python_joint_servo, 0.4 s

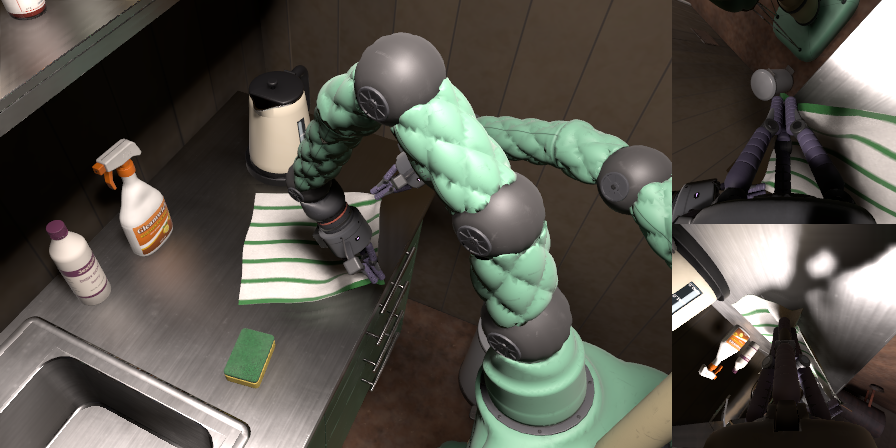R joints -52 85 2 49 35 42 7, 368 529 964, -24 62 -75, 27 -70 -66, 4. L joints 74 5 14 117 7 56 -15, 148 441 988, 3 -54 -84, -89 37 -27, 4. Torso joints 291. Camera -424 252 1857, 58 28 -77, 44 -90 0
right.servo_j([-0.910, 1.484, 0.042, 0.859, 0.612, 0.735, 0.130])
right.gripper.move(0.004)
left.servo_j([1.286, 0.089, 0.249, 2.037, 0.116, 0.970, -0.265])
left.gripper.move(0.004)
torso.move(0.291)

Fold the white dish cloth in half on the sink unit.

right.servo_j([-0.938, 1.161, 0.101, 1.137, 0.611, 0.667, 0.204])
right.gripper.move(0.000)
left.servo_j([1.280, -0.059, 0.196, 2.107, 0.035, 1.121, -0.302])
left.gripper.move(0.001)
